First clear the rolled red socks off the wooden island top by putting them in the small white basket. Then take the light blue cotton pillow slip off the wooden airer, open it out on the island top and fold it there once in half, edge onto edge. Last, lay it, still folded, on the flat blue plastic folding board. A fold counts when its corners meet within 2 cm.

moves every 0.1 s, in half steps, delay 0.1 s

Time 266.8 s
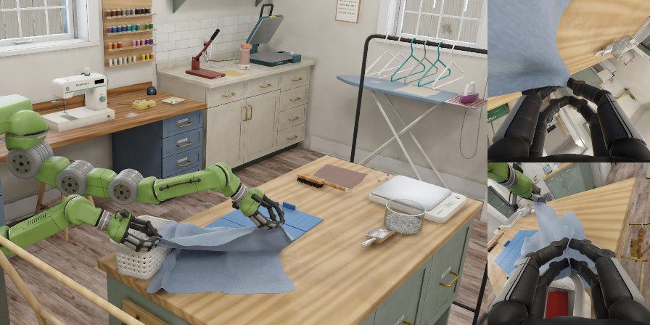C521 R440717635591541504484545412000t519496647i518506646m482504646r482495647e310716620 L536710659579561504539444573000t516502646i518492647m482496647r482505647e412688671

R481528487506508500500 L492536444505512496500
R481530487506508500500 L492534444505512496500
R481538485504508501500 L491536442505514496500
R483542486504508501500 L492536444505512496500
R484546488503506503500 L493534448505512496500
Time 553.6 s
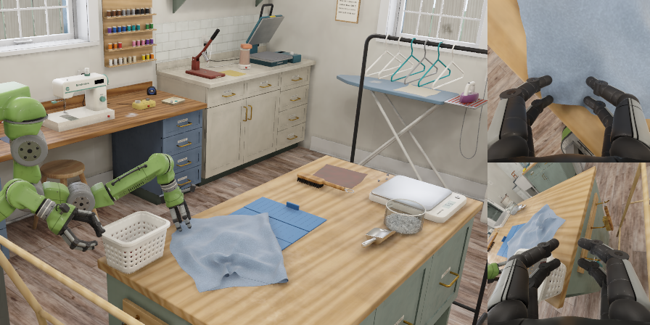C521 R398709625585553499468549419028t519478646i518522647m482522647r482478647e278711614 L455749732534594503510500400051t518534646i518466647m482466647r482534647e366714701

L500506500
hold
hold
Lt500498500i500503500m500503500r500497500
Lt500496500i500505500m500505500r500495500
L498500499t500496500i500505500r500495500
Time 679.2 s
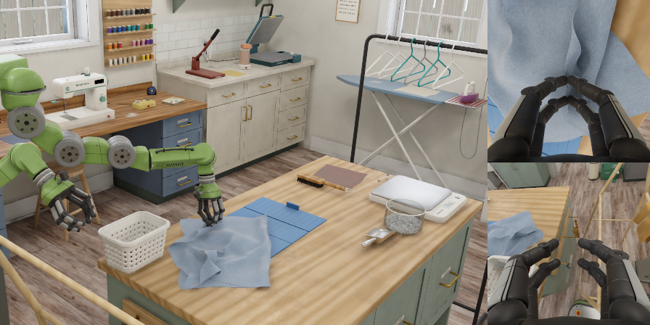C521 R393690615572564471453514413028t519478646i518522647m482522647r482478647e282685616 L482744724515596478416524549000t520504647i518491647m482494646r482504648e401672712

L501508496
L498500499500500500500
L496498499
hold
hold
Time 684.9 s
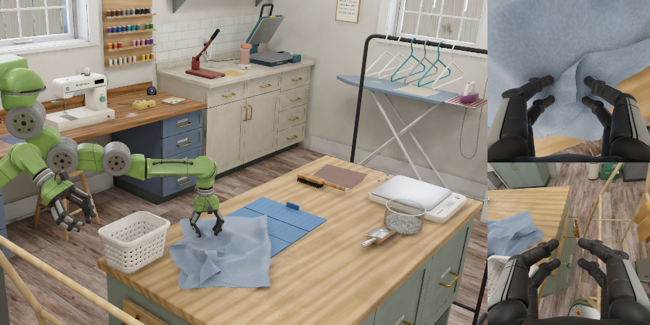C521 R393690615572564471453514413028t519478646i518522647m482522647r482478647e282685616 L477749717505600501402505479045t519530647i518469647m482469647r482531647e399674701

L498498492
L499498488
L499498490
L496498495
hold
hold
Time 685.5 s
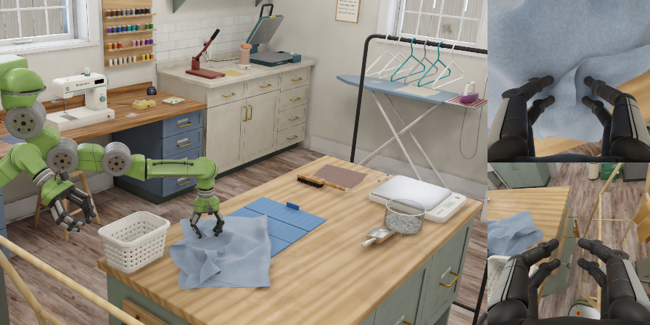C521 R393690615572564471453514413028t519478646i518522647m482522647r482478647e282685616 L478749715505600501402505479045t519530647i518469647m482469647r482531647e399674700

hold
Lt500494500i500506500m500505500r500494500
Lt500489500i500511500m500511500r500489500
Lt500488500i500512500m500512500r500488500
Lt500490500i500511500m500512500r500489500
Lt500492497i500512496m500512496r500488496
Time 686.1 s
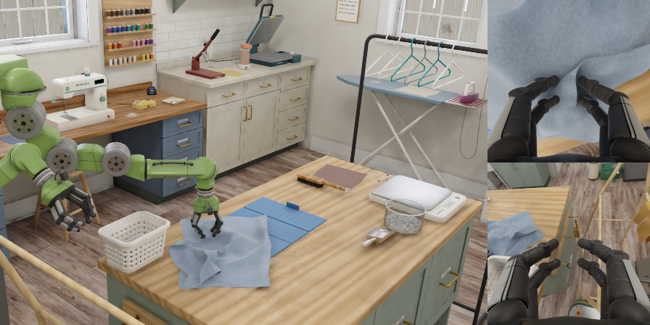C521 R393690615572564471453514413028t519478646i518522647m482522647r482478647e282685616 L478749715505600501402505479021t519518647i518481647m482480647r482519647e399674700

Lt500498500i500502500m500501500r500498500
Lt500497499i500504499m500504499r500496499
Lt500488496i500516494m500516494r500483494
Lt500479490i500530484m500530484r500470484
Lt500483492i500525487m500525487r500475487
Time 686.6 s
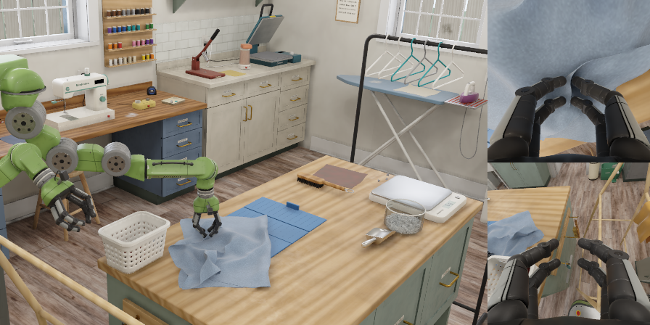C521 R393690615572564471453514413028t519478646i518522647m482522647r482478647e282685616 L478749715505600501402505479001t519509644i518492644m482493643r482507643e399674700

Lt500490496i500515493m500514494r500486493
Lt500494498i500510496m500508498r500492497
Lt500497499i500506498m500503499r500495498
Lt500499500i500504499m500501501r500497499
Lt500500501i500502500m500499501r500498500
Lt500501501i500500501m500498502r500499500
Lm500497502r500500501
L498500501i500499501
hold
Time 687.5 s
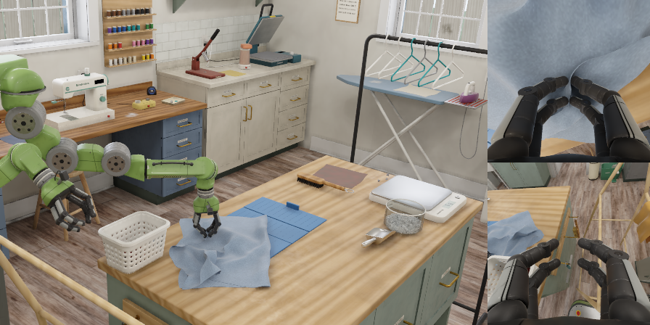C521 R393690615572564471453514413028t519478646i518522647m482522647r482478647e282685616 L478749715505600501402505479003t519510645i518491645m482492645r482509645e399674700

Li500499500m500498501r500501500
Lt500504501i500495501m500493502r500505501
Lt500505501m500491502r500506501
Li500496501m500490503
Li500498500m500491502
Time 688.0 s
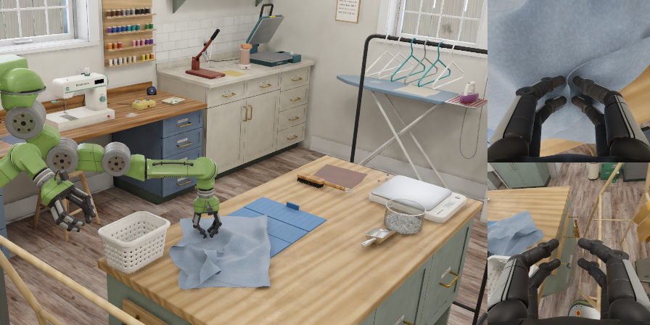C521 R393690615572564471453514413028t519478646i518522647m482522647r482478647e282685616 L478749715505600501402505479012t519514646i518486647m482488646r482514647e399674700

Lr500501500
Lm500493502
hold
hold
Lm500495502
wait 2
Lt500495500i500506500m500503501r500495500
Lm500504500
Lm500505500r500495500
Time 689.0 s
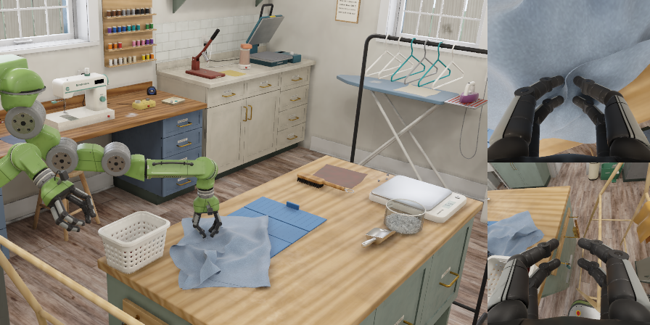C521 R393690615572564471453514413028t519478646i518522647m482522647r482478647e282685616 L478749715505600501402505479008t519511646i518488647m482487647r482512647e399674700

Lt500495500i500506500m500505500r500494500
Li500506500m500504500r500495500
Lt500495500i500506500m500504500r500494500
Lt500494500i500508499m500505500r500494500
Lt500495499i500504498r500494499
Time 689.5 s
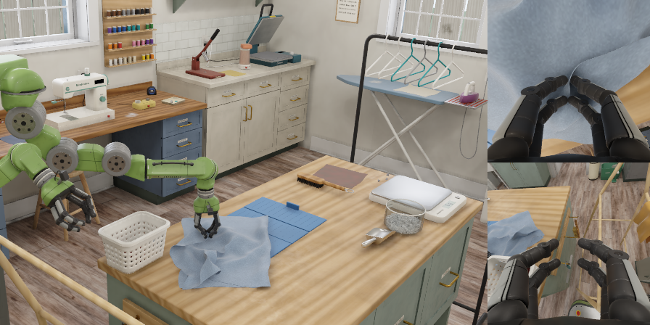C521 R393689615572564471453514413028t519478646i518522647m482522647r482478647e282685616 L478749715505600501402505479002t519509648i518491649m482492647r482506647e399674700

Lt499498498i500504498m500505500r500494499
Lm500507499
hold
Lt500491497i500512495m500511495r500488494
Lt500479489i500530483m500528482r500470481
Lt500468480i500543468m500541467r500456465
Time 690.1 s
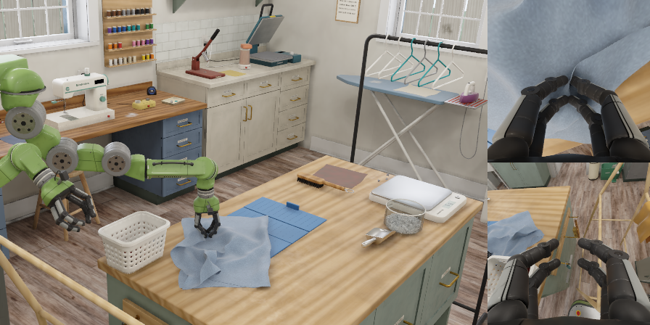C521 R393690615572564471453514413028t519478646i518522647m482522647r482478647e282685616 L478749715505600501402505479001t518508647i518491648m482494647r482504648e399674700

Lt500466476i500547462m500544462r500454460
Lm500543463
Lm500543464
Li500546463
L498498499
L496494501
L493486504
L490478507
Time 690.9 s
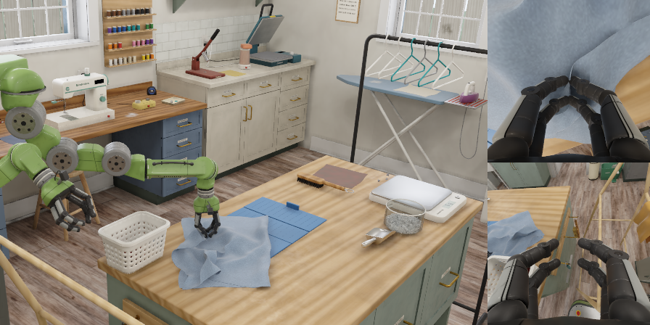C521 R393690615571564471453514413028t519478646i518522647m482522647r482478647e282685616 L478748716505600501402505479000t518507647i518492647m482496646r482504648e399674700

L490476507
L490478507
L492478507e497498503
L491482505e499500502
Le502498501
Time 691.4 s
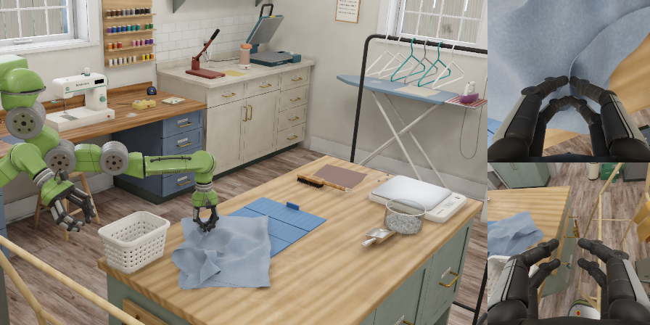C521 R393690615572564471453514413028t519478646i518522647m482522647r482478647e282685616 L476743717505600501402505479000t518507647i518492647m482495646r482504648e397674701

hold
L498498501
hold
hold
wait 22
L489498505501500504500
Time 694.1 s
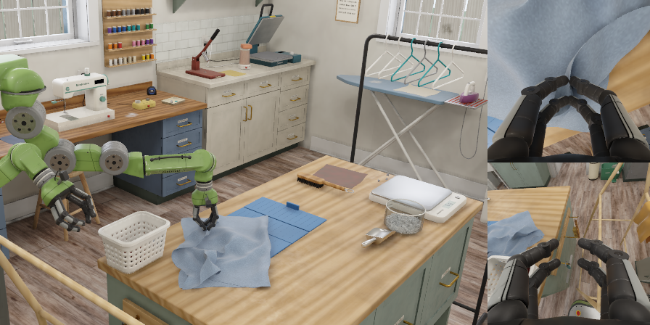C521 R393690615572564471453514413028t519478646i518522647m482522647r482478647e282685616 L476743717505600501402505479000t518507647i518492647m482495646r482504648e397674701

L485498513502500506500
L480498518502500506500
L478498519504500507500
L478498519504500507500
L480496518504500507500
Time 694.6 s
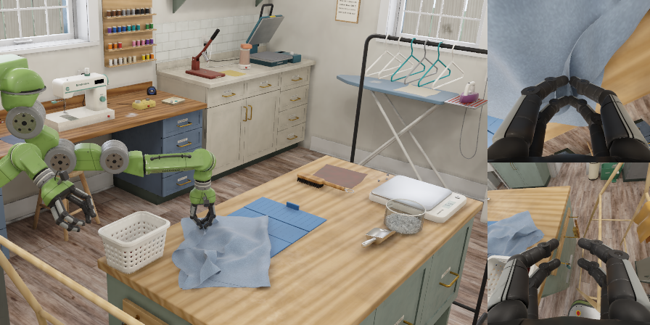C521 R393690615572564471453514413028t519478646i518522647m482522647r482478647e282685616 L472743722500600503402500479000t518507647i518492647m482495646r482504648e397673702

L480498518502500508500
L480498518502500508500
Re502498501 L479498521502500508500e502506508
L478498519504500507500e500508506
L478500519504500507500e502506506
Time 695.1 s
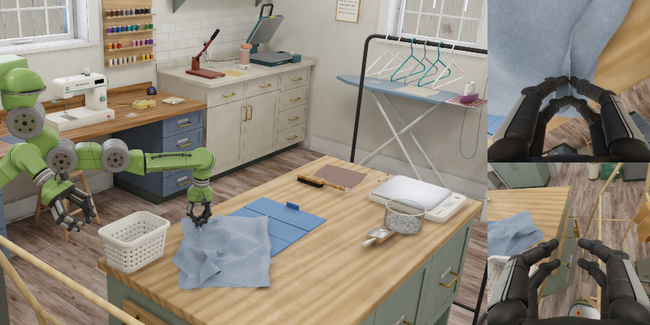C521 R393690615571564471453514413028t519478646i518522647m482522647r482478647e282685616 L467743727493600506402494479000t518507647i518492647m482495646r482504648e397673704

Re502498501 L480498518502500508500e502506508
L480500518502500508500e502506508
L484498515504500505500
L488498510
hold
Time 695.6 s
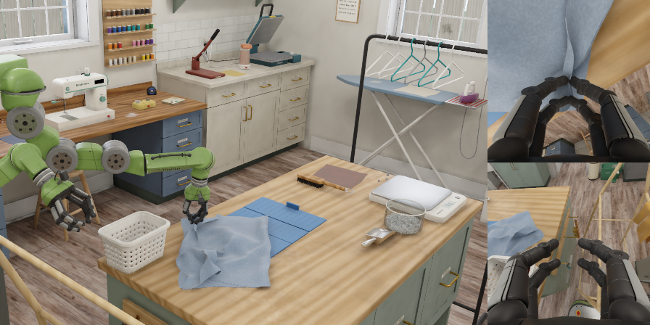C521 R393690615571564471453514413028t519478646i518522647m482522647r482478647e282685616 L464744731488599508403490479000t518507647i518492647m482495646r482504648e397674705

L496496499500500500500
hold
L498498499
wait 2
L492498507
L485500513
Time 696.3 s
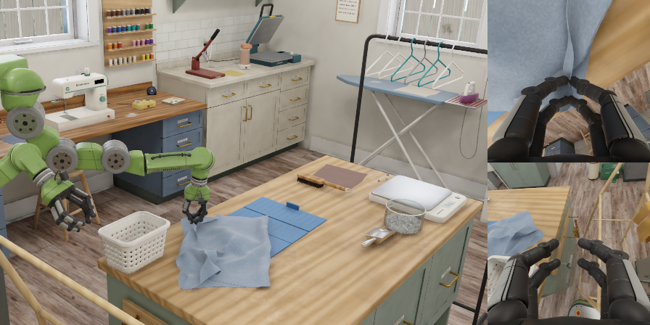C521 R393690615572564471453514413028t519478646i518522647m482522647r482478647e282685616 L464744731488599508403490479000t518507647i518492647m482495646r482504648e397674706

L480500516
L479502514
L480500516
L480502516
L480500516
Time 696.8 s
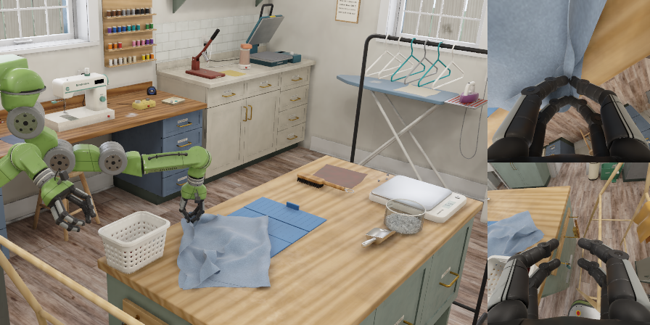C521 R393689615572564471453514413028t519478646i518522647m482522647r482478647e282685616 L459744735488599508403490479000t518507647i518492647m482495646r482504648e393677707

L482500516
L482500516
L484500515
L488500508
hold
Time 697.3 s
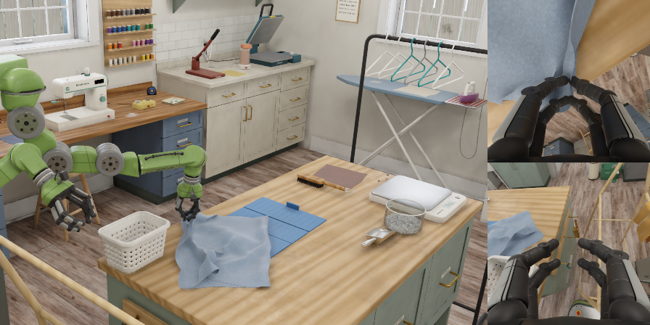C521 R393690615572564471453514413028t519478646i518522647m482522647r482478647e282685616 L456745740488599508403490479000t518507647i518492647m482495646r482504648e390678708

hold
hold
hold
L496498501
hold
hold
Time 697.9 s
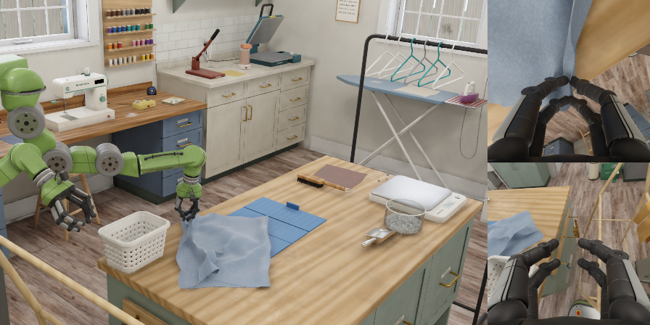C521 R393690615572564471453514413028t519478646i518522647m482522647r482478647e282685616 L456745740488599508403490479000t518507647i518492647m482495646r482504648e390679708

hold
hold
L499502498502500499500
L499504498506500498500
L500506500508500498500
L500508500508500498500
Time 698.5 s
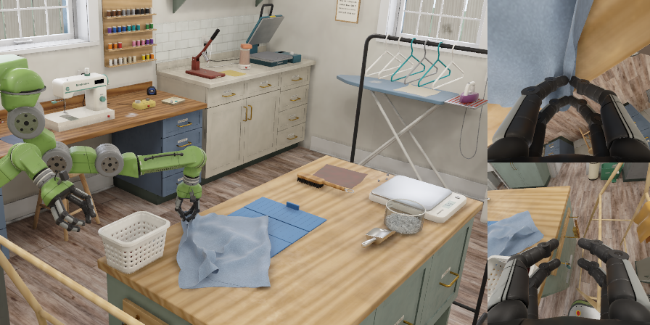C521 R393690615572564471453514413028t519478646i518522647m482522647r482478647e282685616 L456746739488599510403491479000t518507647i518492647m482495646r482504648e390680707

L500508500508500498500
L498508499506502498500
L498504499504502499500
hold
hold
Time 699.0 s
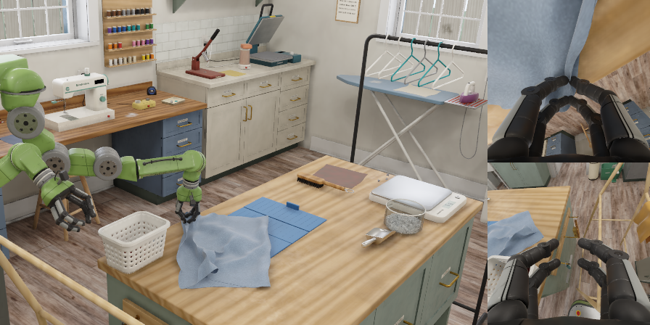C521 R393690615572564471453514413028t519478646i518522647m482522647r482478647e282685616 L457748740490598515402493480000t518507647i518492647m482495646r482504648e389681706

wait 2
Lt500467477m500542465r500455461
Lt500475484i500537474m500533475r500464472
Lt500495495i500512492m500508493r500490491
Lt500512500i500490499m500486500r500514499
Lt500515500i500485500m500483501r500518500
Lt500516501i500483501m500485502
Lt500507501i500489501
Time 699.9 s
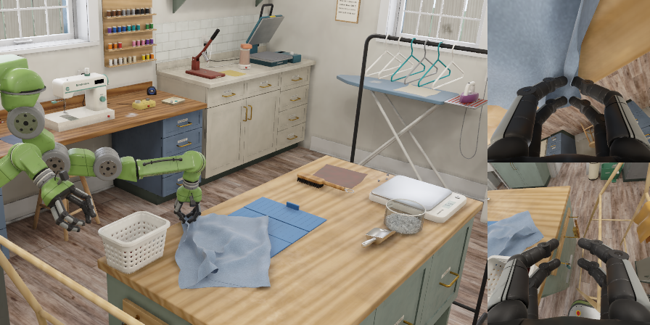C521 R393690615572564471453514413028t519478646i518522647m482522647r482478647e282685616 L456748740490598515402493480019t518519646i518484646m482484646r482516646e389682706

Li500493501
Lt500499500i500497501r500501500
Lt500499500i500501500
hold
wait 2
L498486499i500501500
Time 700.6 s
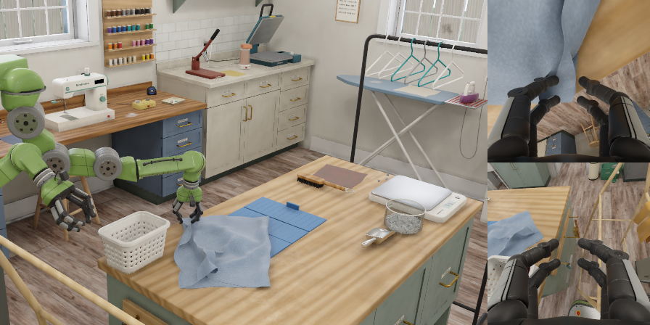C521 R393690615572564471453514413028t519478646i518522647m482522647r482478647e282685616 L456748740490598515402493480029t518522647i518477646m482478647r482522647e389682706

L498476499
L499470498
L501470496
L502470493
L505468490
